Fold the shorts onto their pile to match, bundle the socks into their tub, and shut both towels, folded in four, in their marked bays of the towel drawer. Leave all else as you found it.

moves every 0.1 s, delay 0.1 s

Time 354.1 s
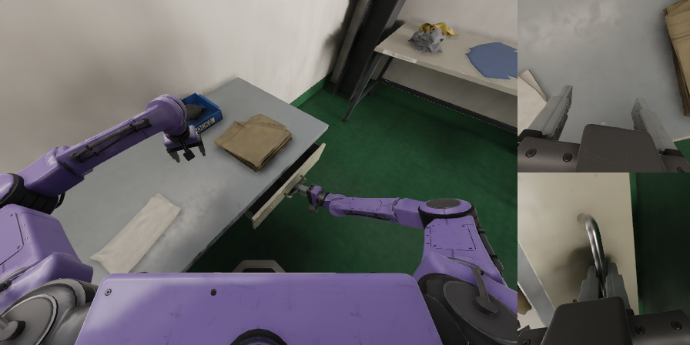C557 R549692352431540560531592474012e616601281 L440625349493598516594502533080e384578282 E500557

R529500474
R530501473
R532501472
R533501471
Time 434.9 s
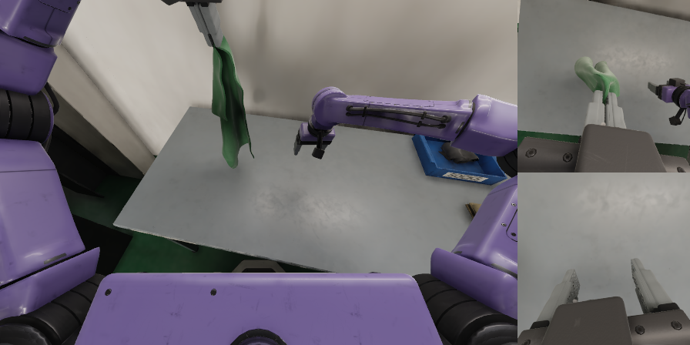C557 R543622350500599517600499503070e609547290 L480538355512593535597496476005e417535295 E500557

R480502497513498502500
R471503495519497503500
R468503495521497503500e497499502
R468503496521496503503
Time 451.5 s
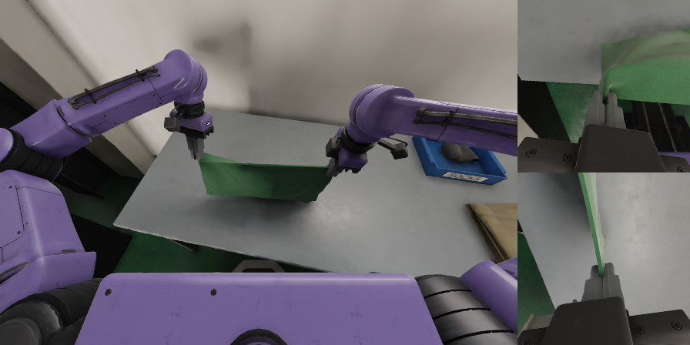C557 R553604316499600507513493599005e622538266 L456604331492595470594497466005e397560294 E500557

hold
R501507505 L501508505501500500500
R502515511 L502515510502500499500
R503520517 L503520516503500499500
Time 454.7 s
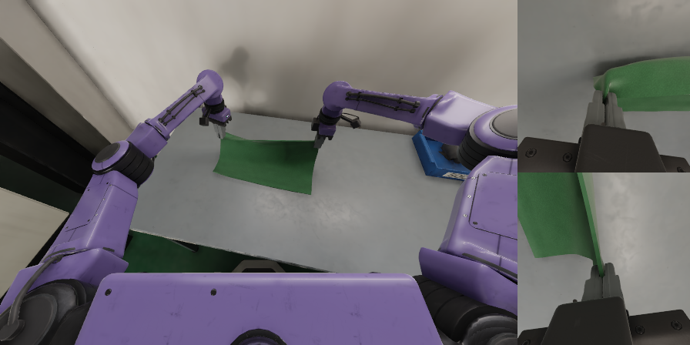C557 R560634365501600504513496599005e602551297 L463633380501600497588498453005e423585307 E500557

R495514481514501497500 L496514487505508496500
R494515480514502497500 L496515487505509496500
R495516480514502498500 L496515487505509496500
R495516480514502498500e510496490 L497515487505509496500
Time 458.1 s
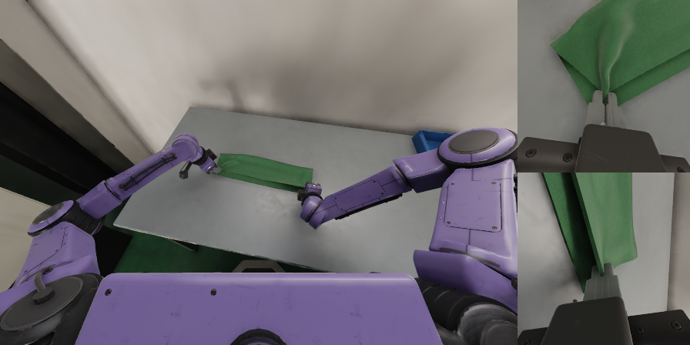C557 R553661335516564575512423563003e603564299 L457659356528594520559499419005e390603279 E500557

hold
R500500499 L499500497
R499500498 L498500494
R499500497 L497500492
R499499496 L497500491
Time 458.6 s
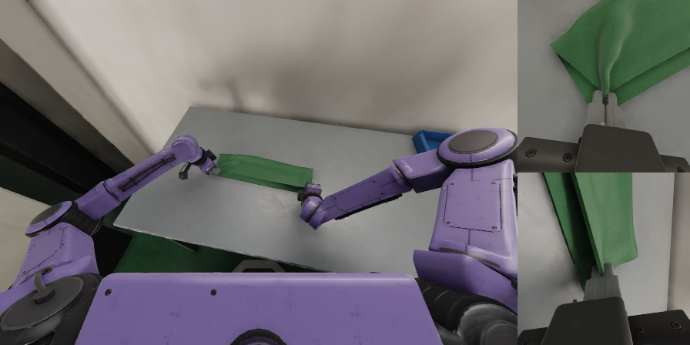C557 R552661335516564575512423563003e603564300 L456659354527594520559500419005e389603278 E500557

L497499491
R500500497 L497499491
R500500498 L498499493
hold
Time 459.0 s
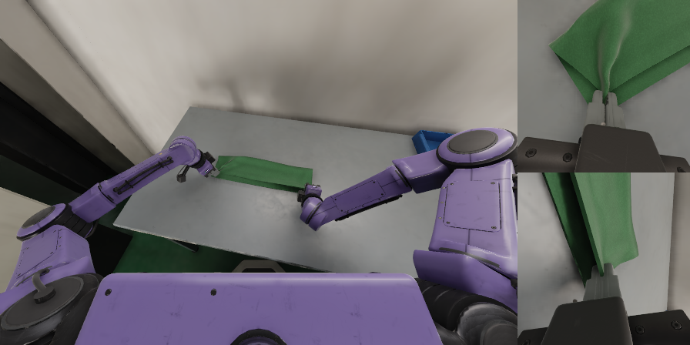C557 R552661334516564575512423563003e603564300 L456659352528594520559500419005e387602276 E500557

hold
hold
hold
R500499501500500500514 L500499500500500500506
R500498501500500500509 L499499500500500500517
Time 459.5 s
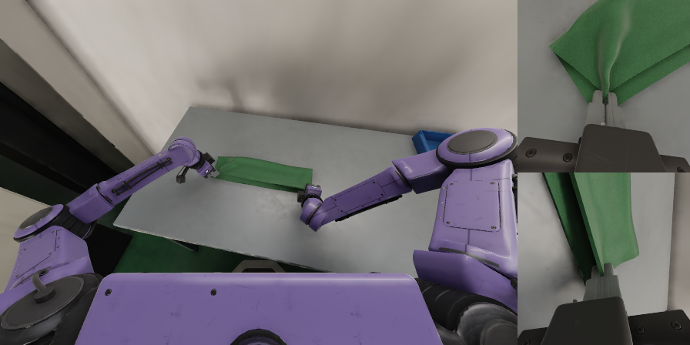C557 R552661334516564575512423563005e603564300 L455659351528594520559499419005e386601276 E500557

R500497502
R500497502 L499499499500500500512
R501497502500500500506
R501496500500500500510 L499498499500500500505
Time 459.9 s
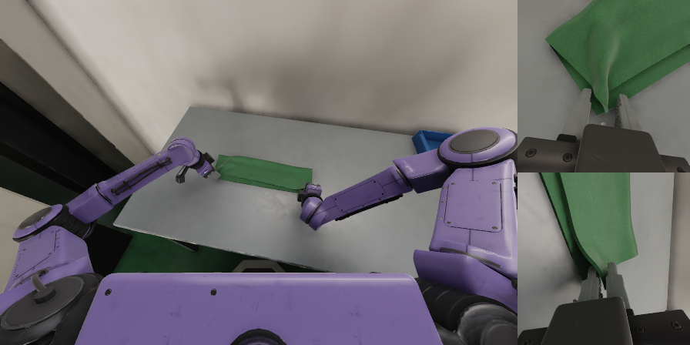C557 R552660334516564575512423563013e603564299 L455659351528594520559499419034e386601275 E500557

R500494494499499500500e505497496 L498493498
R498491488498499500503e506497495 L496487497500500500506
R497489485497500500500 L494482495
R497487485497500501504 L494480495500500500505
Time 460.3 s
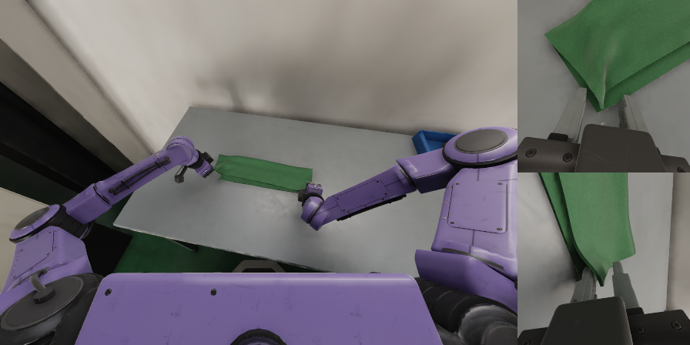C557 R552658332515565574512424564025e605562298 L454656350528594520559499419045e385600274 E500557

R497487488497501502500 L494480495
R497487492496503503506 L494481495499498500504
R497487497494507506500 L494481495498495501500e495493497
R495486501491511510506 L494481495497493501504e497494499
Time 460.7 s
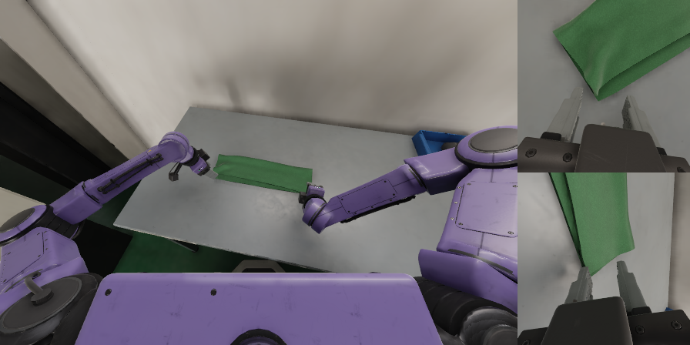C557 R551653328515569571515427567035e607559296 L452650349527594520560499420054e382596273 E500557

R493483503490514513500 L493481496496491502500
R490481505489516514505 L492481496496490503503
R488481507490516514500 L493481497496489503500
R486481509489516514506 L493481497496489503504
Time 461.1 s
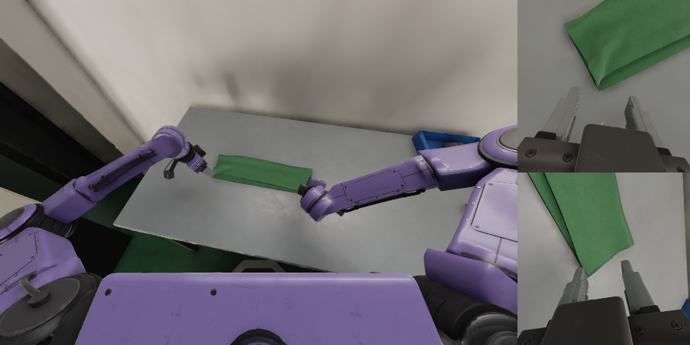C557 R548648329515578560535439571046e609554293 L450644347523596519568498427061e382594274 E500557

R484482510489516515500 L494482498496489503500
R482483512489516515506 L494483497497490503503
R481485512490516515500 L494484497497490503500
R480487513490516515505e496498502 L494484497497489503500
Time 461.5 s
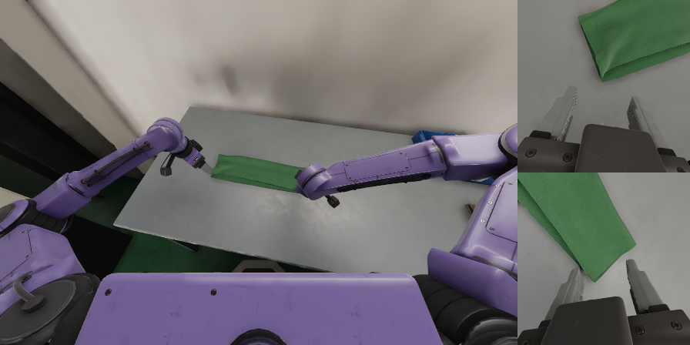C557 R543642333512587547557455569058e609551292 L448638346518597517577497436068e381590275 E500557

R480490511491517513500e494498505 L494485497496489502500
R480493510491518512503e489499508 L494486497497489502504
R480494510493520510500e482497512 L495487497497489501500
R479495510493521508504e480495513 L495488497498489501500
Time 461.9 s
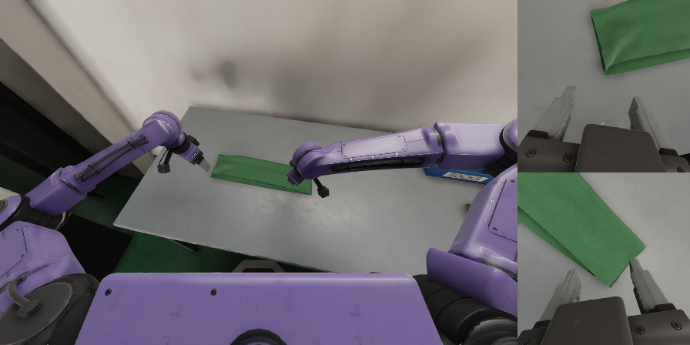C557 R536638336507593536575472559066e605550294 L446633345513598516584497446072e381588276 E500557

R478496510494522507500e477495514 L495489498498488501500
R478497510494522506504e475497514 L495489498498489501503
R477497510494522506500 L495490498498489501500
R476496511494522507504 L495490498499489501500
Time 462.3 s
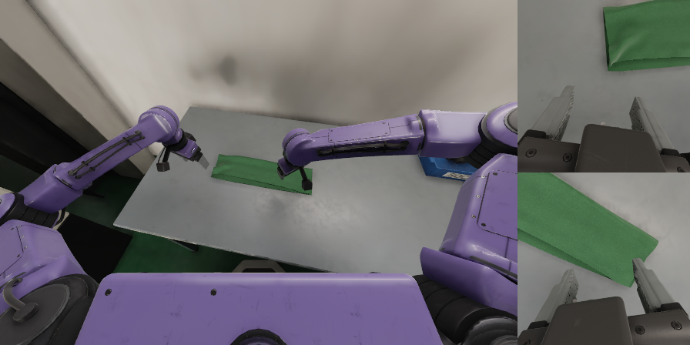C557 R529637340507596527590482540074e597549299 L444629345510598515591497458075e381586276 E500557

R474497511494522507500 L495491497499488502500
R473498511494522507504 L495491497499488502503
R471498511494522507500e473503512 L495492497498488501500e500497501
R470499511495522507504e472505512 L495492497498489501500
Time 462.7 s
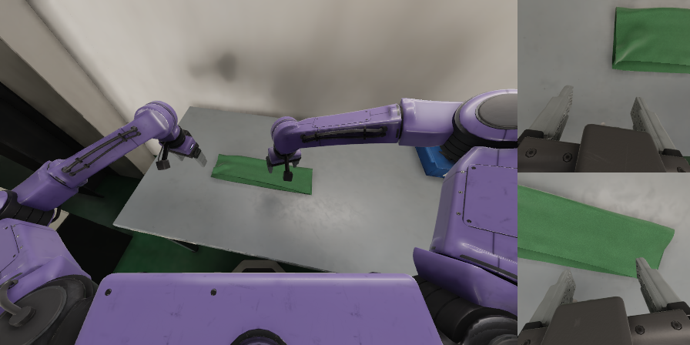C557 R520636344506598518598491516082e588548303 L442626344506599515596498471078e381583276 E500557

R468499511495522507500e473506511 L494493498498489501500
R469499510495521506500 L495494498498490501500
R477498507496515505500 L496496498499492501500
L498498499499496500505
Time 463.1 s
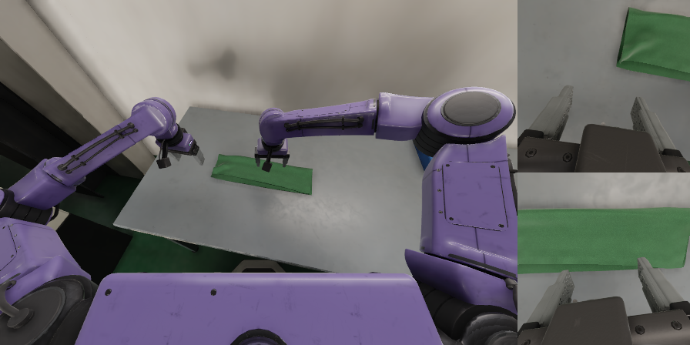C557 R510636348503599511600498492086e579550306 L441624343504599513598499483078e381582276 E500557

L500499499500498500500
L501499499500500500497
hold
L500500500
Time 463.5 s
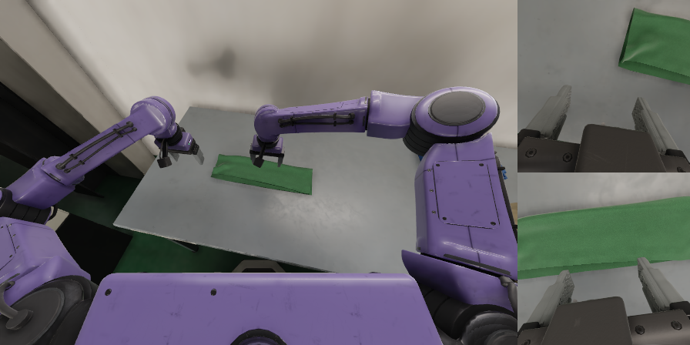C557 R508635348501600510599500488086e578550306 L440623343503599513599499485080e380582276 E500557

hold
hold
hold
R495512509498501500500
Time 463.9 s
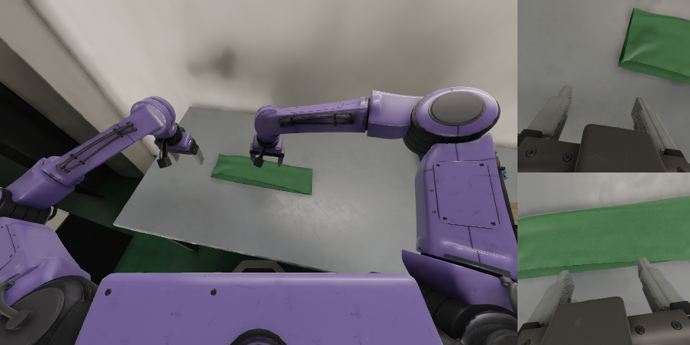C557 R508635348501600510599500488086e579550306 L440623343503599513599499485080e381582276 E500557

R489524517496502500500
R485534521494503501500e475532512
R485537520494503501500e474535511
R488536515494503501500e478534508
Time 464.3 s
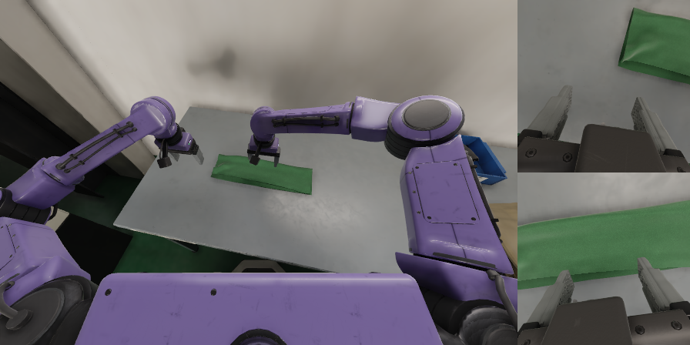C557 R504644354501600504599500485086e572558309 L440623343503599513599499485080e381582276 E500557

R492534510495503501500
R495532506
R496531504
R498528502
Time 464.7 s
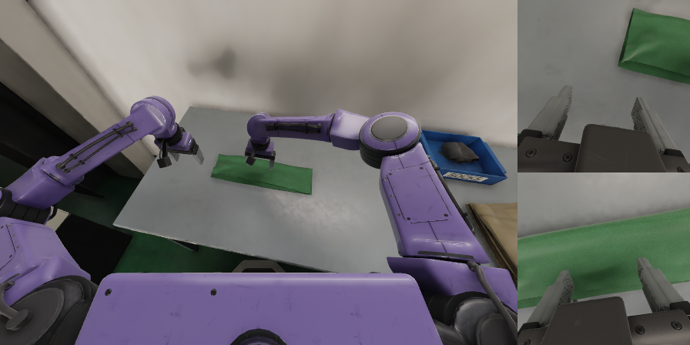C557 R502655357500600499598499482086e565567311 L440623343503599513599499485080e380582276 E500557

R499524501
R500517500
R501513500
hold
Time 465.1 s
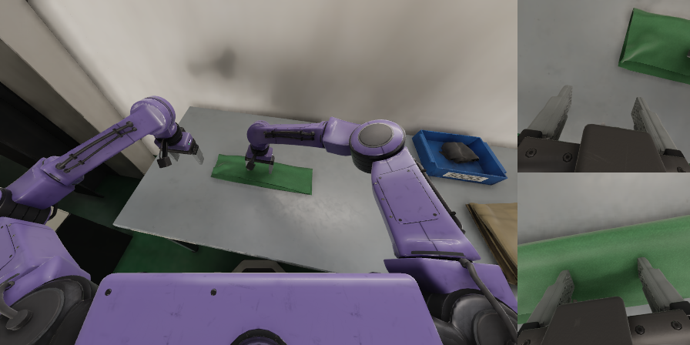C557 R502662357500600499598500482086e564571311 L440623343503599513599499485080e380582276 E500557

R500504500
hold
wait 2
R500502500500500500490
R501502500500500500490
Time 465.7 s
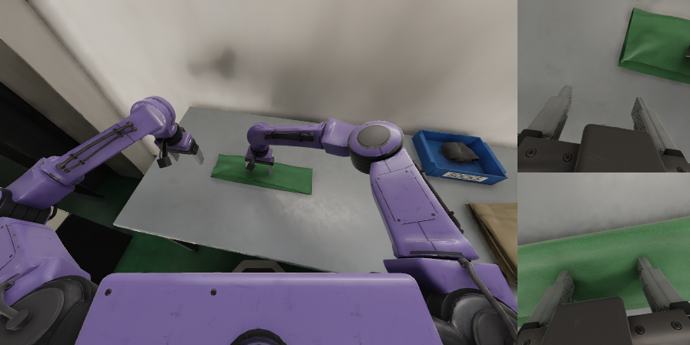C557 R501662357500600500598500482086e564571311 L440623343503599513599499485080e380582277 E500557

R501502500500500500490
R501502500500500500490
R500502500500500500490
R500502500500500500490
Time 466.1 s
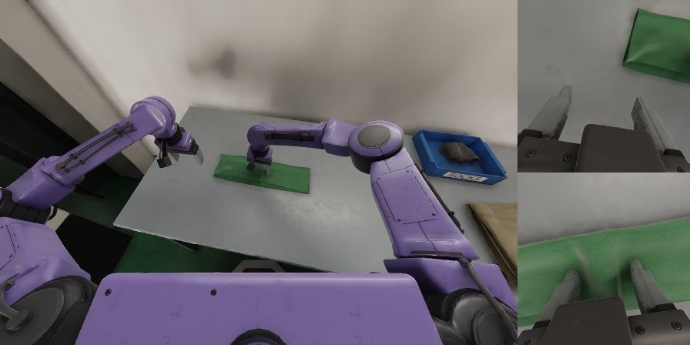C557 R502662357500600500598500482062e564571311 L440623343503599513599499485080e381582277 E500557

hold
hold
R500502499499500500490
R500502499499500500490
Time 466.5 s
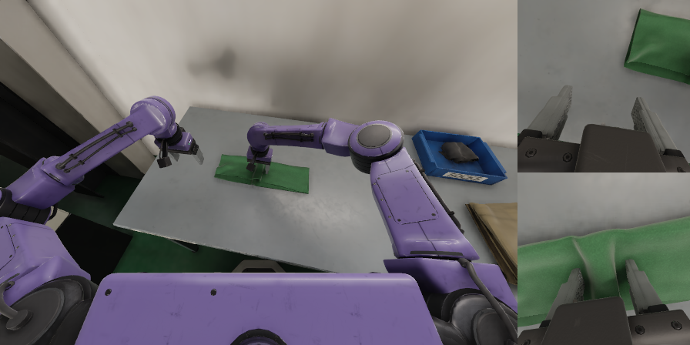C557 R502662357500600500598500482047e564571311 L440623343503599513599499485080e381582277 E500557

R500502499500500500490
R500502500500500500490
R500502500500500500490
R500502500500500500490
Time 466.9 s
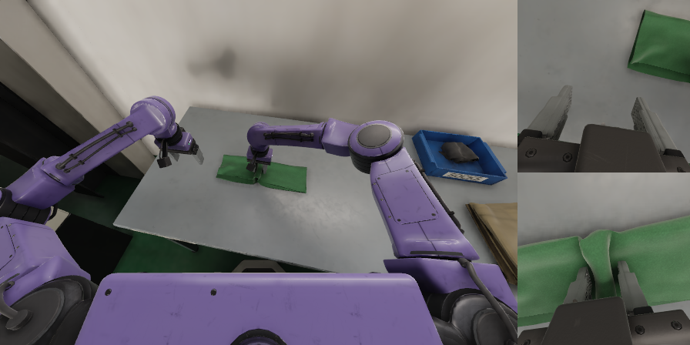C557 R502662357500600500598500482028e564571311 L440623343503599513599499485080e381582277 E500557

Re503504500
hold
hold
hold
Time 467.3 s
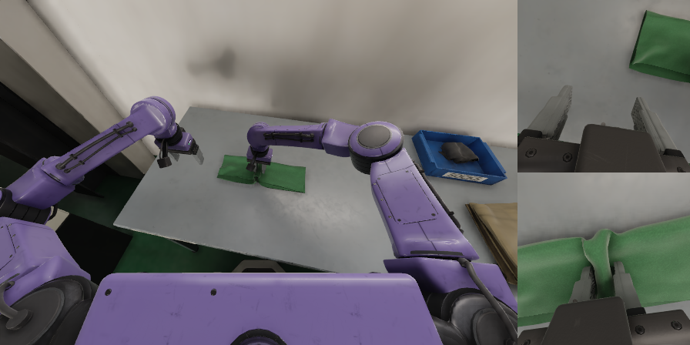C557 R501663357500600500598500482028e564572311 L440624343503599513599499485080e380582277 E500557

R501502499499500500504
R501502499499500500490
R501502500499500500490
R500502500500500500490
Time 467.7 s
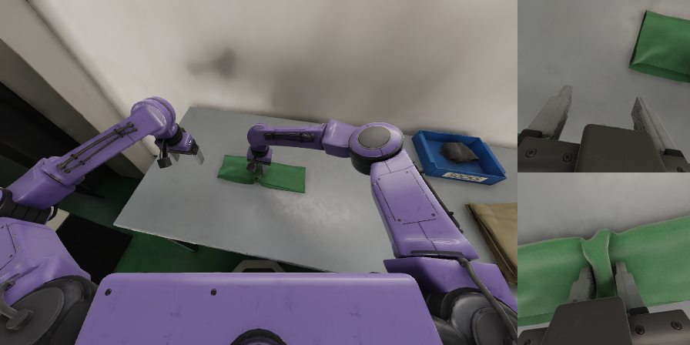C557 R502663357500600500598500482019e564572311 L440624343503599513599499485080e381582276 E500557

R500502500500500500490
R500502500500500500490
R500502500500500500494
R500502500500500500494
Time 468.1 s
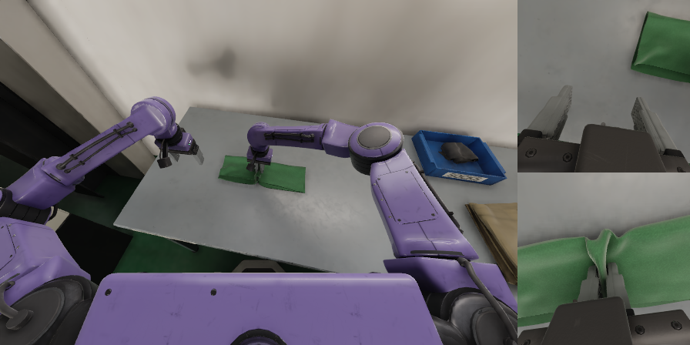C557 R502663357500600500598500482010e564572312 L440624343503599513599499485080e381582277 E500557

R500503500500500500495
R500503500500500500495
R500503499499499500495
hold
hold
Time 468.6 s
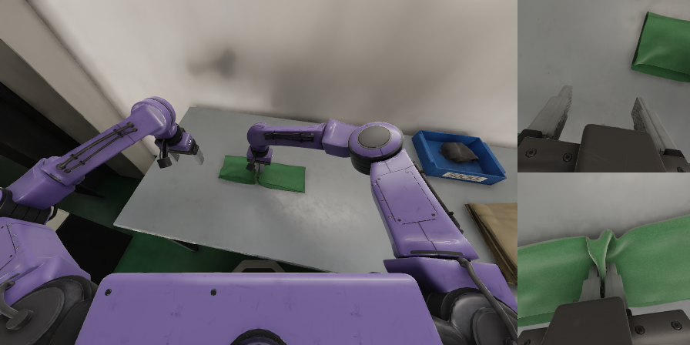C557 R502662357500600500598500483009e564572312 L440624343503599513599499485080e380582277 E500557

R500504500500500500500
hold
hold
hold
R500497500 L495500497500498500500
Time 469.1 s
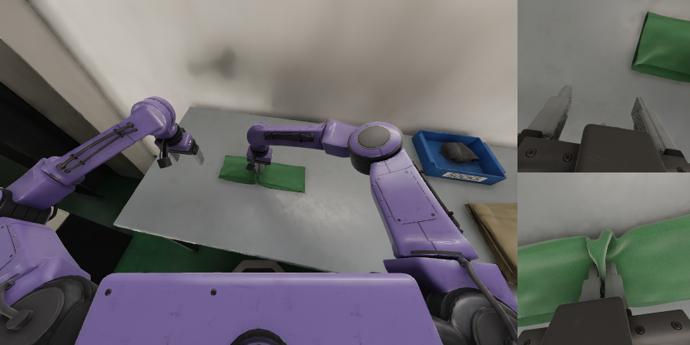C557 R502663358501600500598499482009e564572312 L440624343503599513599499485080e380582277 E500557

R500490500 L489499492500497501500
R500483500 L484499488500496501500
R499478499 L482499486500496501500
R499474500 L481499486500495500500
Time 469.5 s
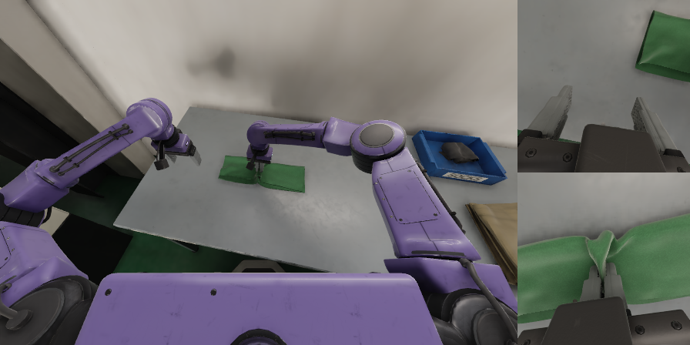C557 R502659357500600500598499483008e565569311 L437623340502599514599500488080e378581272 E500557

R499472500e507487498 L481498485500495500500
R499470501501501502500e508486499 L480498485500495500500
R498468500502503503500e510483498 L479499484499495501500
R496463500503505504500e511477496 L478499483499494501500
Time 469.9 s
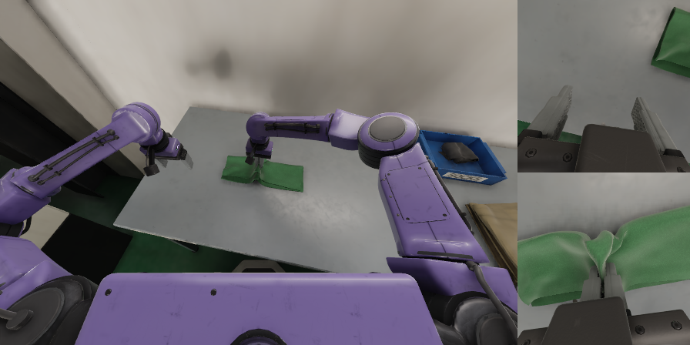C557 R501650357500600500598500482008e567563311 L430623335501599514600500494080e374579264 E500557

R493459499504507505500e511475495 L477499482500494500500
R490456498504507506500e510474494 L476499482500494500500
R488454498505508506500e508473493 L474499481500494500500
R486452498505508506500e506474493 L473500480499493500500
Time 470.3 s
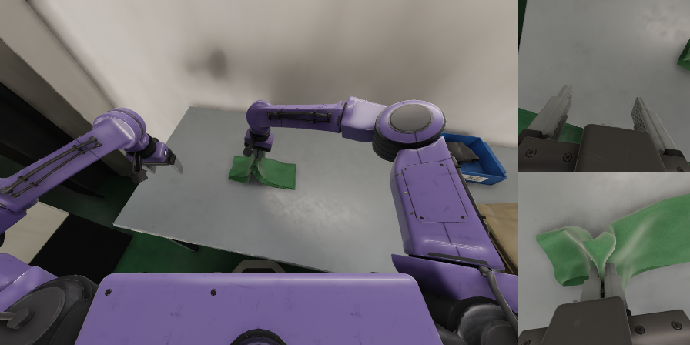C557 R499636357494600505597507475008e570555309 L423622330500599514600500500080e371576255 E500557

R484452499505508506500e503475492 L472500480499493500500
R483453498505508506500e501476492 L473499480500494500500
R482455497505508506500e501477491 L473498480500494500500
R481458497505510508500 L472497479500493500500
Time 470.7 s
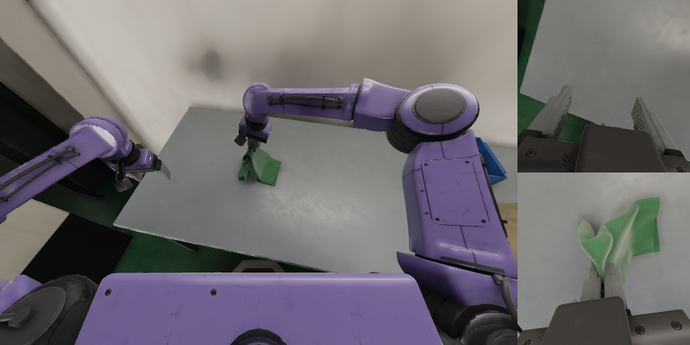C557 R494620357489599512593514467008e571546306 L414622323499599514600500508080e369572243 E500557

R480461497505511511500 L472497478500493500500
R477464496505513514500 L470497478500492500500
R474465495505514515500 L470497477500492501500
R470466494505514515500e500484492 L468497476499492501500e505484463
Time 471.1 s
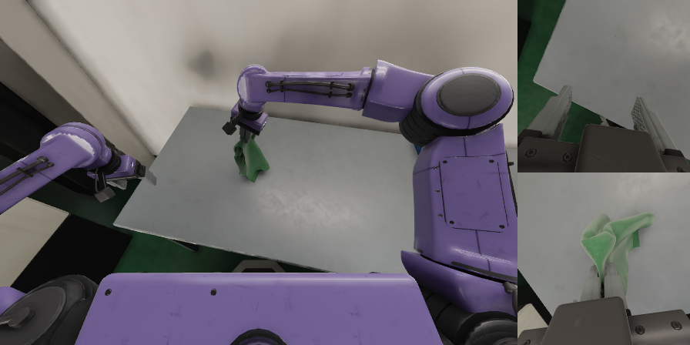C557 R487607356479596519586527457008e572540303 L404621316498599514599500516080e369567231 E500557

R467466494505515515500e497485492 L468498476499492500500
R464467494505514516500 L466498475499492500500
R464469494505514515500 L468497476500493500500
R474478495504510511500 L477498481500495500500
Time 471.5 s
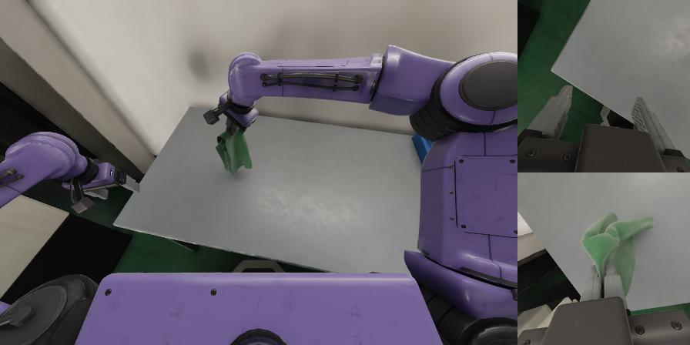C557 R476596354467590528572543446008e570535300 L393621308497599513597500525080e372563219 E500557

R486488497 L488499489
R495496499501502503500
hold
L500500501
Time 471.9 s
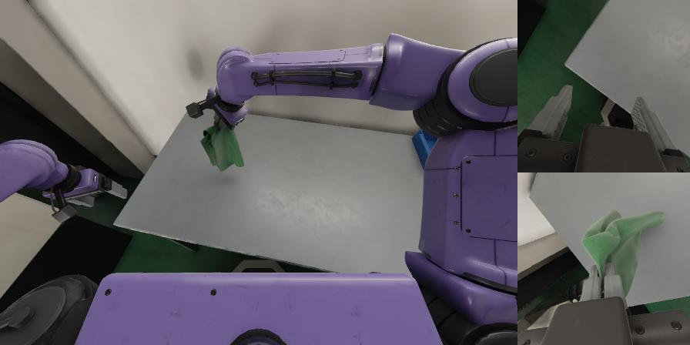C557 R471592353463587533565549443008e568532299 L389620304496599513596500528080e373562215 E500557

hold
hold
hold
hold
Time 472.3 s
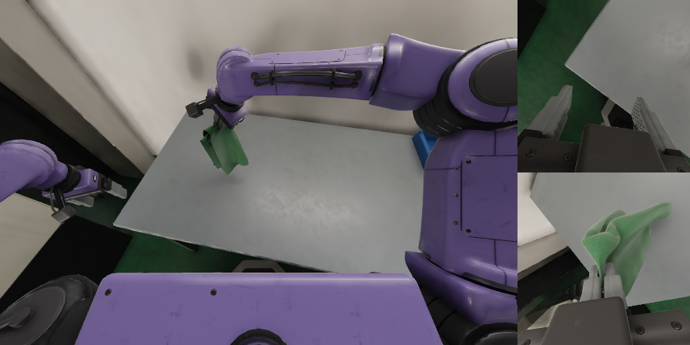C557 R471592353463587533565550443008e568532299 L389620304496599513596500528080e373562215 E500557

hold
hold
hold
hold
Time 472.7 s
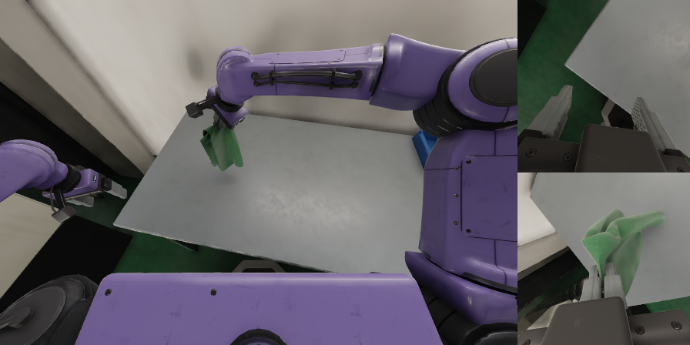C557 R471592353463587533565550443008e568532299 L389620304496599513596500528080e373562215 E500557

hold
hold
hold
hold
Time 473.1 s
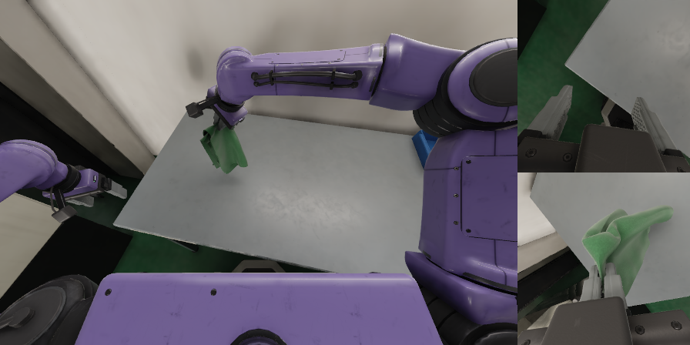C557 R471592353463587533565550443008e568532299 L389620304496599513596500528080e373562215 E500557

hold
hold
hold
hold
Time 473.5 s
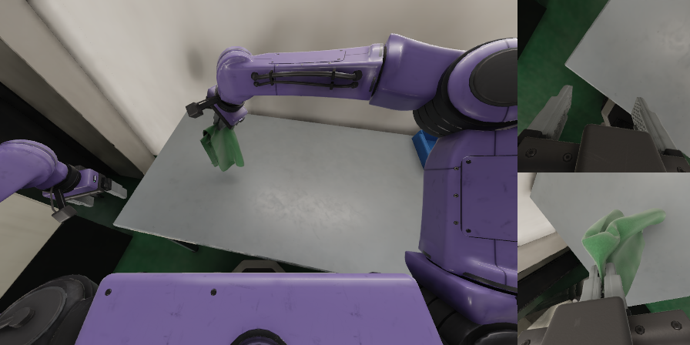C557 R471592353463587533565550443008e568532299 L389620304496599513596500528080e373562215 E500557

hold
hold
hold
hold
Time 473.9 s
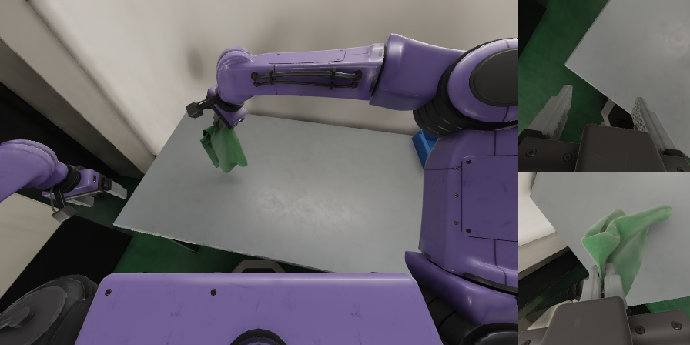C557 R471592353463587533565550443008e568532299 L389620304496599513596500528080e373562215 E500557

hold
hold
hold
hold
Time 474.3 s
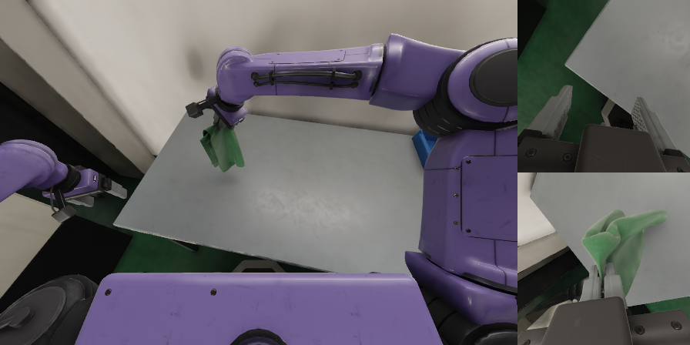C557 R471592353463587533565550443008e568532299 L389620304496599513596500528080e373562215 E500557

hold
hold
hold
hold
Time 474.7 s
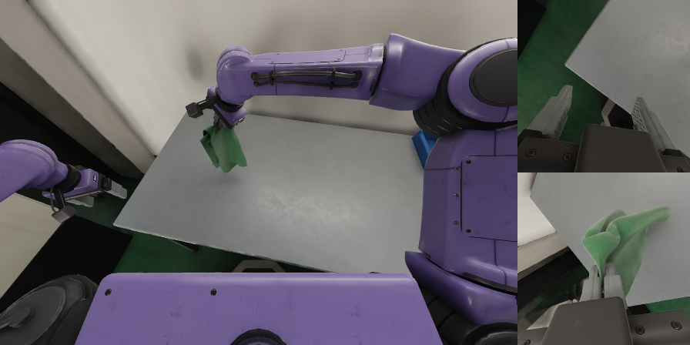C557 R471592353463587533565550443008e568532299 L389620304496599513596500528080e373562215 E500557

hold
hold
hold
hold
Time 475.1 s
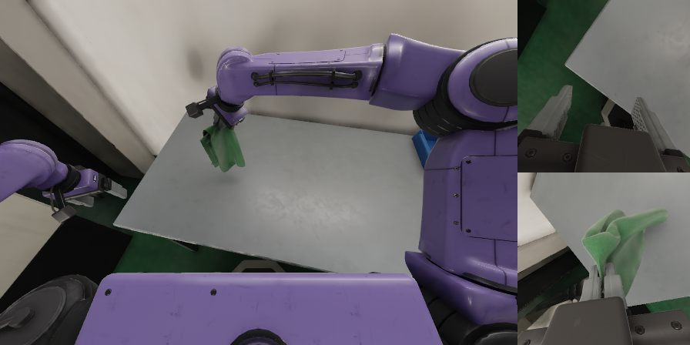C557 R471592353463587533565550443008e568532299 L389620304496599513596500528080e373562215 E500557

hold
hold
hold
hold
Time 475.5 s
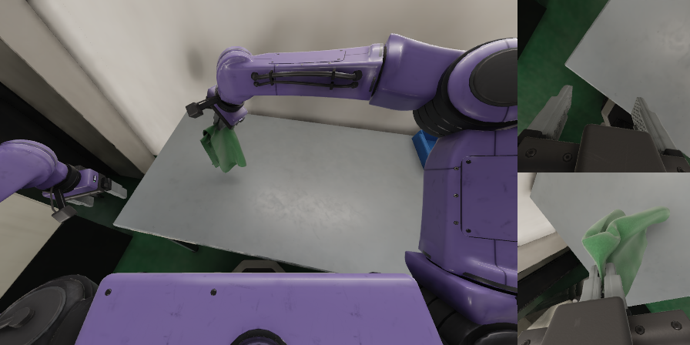C557 R471592353463587533565550443008e568532299 L389620304496599513596500528080e373562215 E500557

hold
B500500499
B500500496
B500500490
B500500483
